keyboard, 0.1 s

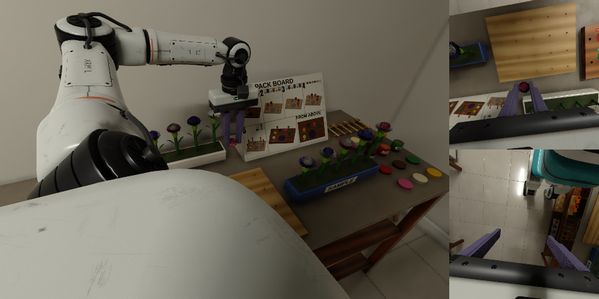R 305 229 -149, 0 100 0, -36 0 93, 128. L 25 407 551, 1 100 -1, -93 0 -36, 27. Base. Head 69 39. Camera 602, 0 63 78, 100 0 0

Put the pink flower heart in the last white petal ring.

L> a9 r11 w18 x27
